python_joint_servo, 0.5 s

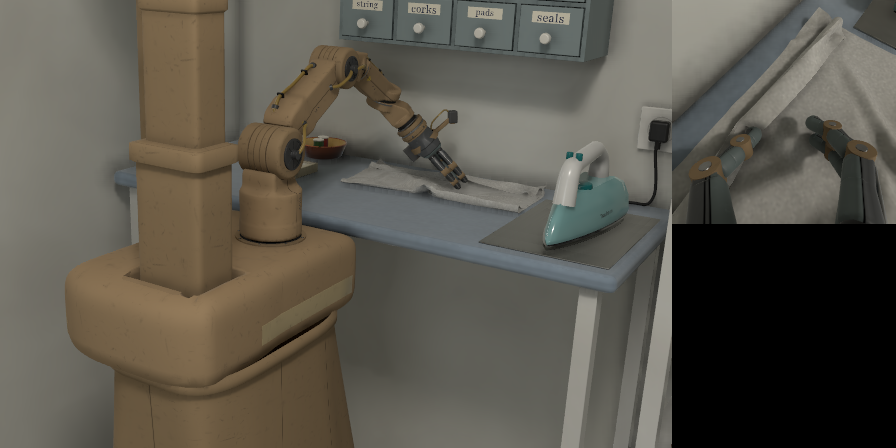R joints -2 52 68 -67 57 159, 540 -119 17, 37 -58 -73, -79 -60 8, 42, tips 0 -28 122, 10 26 123, -10 30 123. Torso joints 370. Camera -1126 -861 472, 81 50 -30, 53 -85 3
arm.servo_j([-0.030, 0.901, 1.181, -1.170, 0.990, 2.779])
arm.gripper.move(0.042)
arm.move_thumb(0.000, -0.028, 0.122)
arm.move_index(0.010, 0.026, 0.123)
arm.move_middle(-0.010, 0.030, 0.123)
torso.move(0.370)

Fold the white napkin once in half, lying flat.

arm.servo_j([-0.036, 0.926, 1.155, -1.184, 1.005, 2.801])
arm.gripper.move(0.074)
arm.move_thumb(0.000, -0.051, 0.123)
arm.move_index(0.010, 0.051, 0.124)
arm.move_middle(-0.010, 0.051, 0.124)
